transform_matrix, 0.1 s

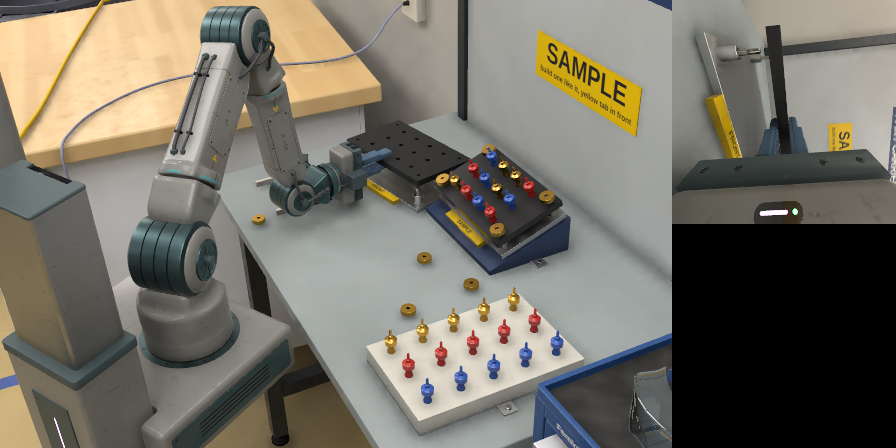R 635 3 870, 95 -30 -4, 3 -2 100, 13. Base. Camera -667 -939 1782, 64 53 -55, 60 -80 -7
matrix: 0.303 0.032 0.952 0.635 0.953 -0.016 -0.302 0.003 0.005 0.999 -0.036 0.870; gripper: 0.013
base: 0.000 0.000 0.000

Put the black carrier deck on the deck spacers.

matrix: 0.303 0.022 0.953 0.635 0.953 -0.011 -0.303 0.004 0.004 1.000 -0.024 0.861; gripper: 0.000
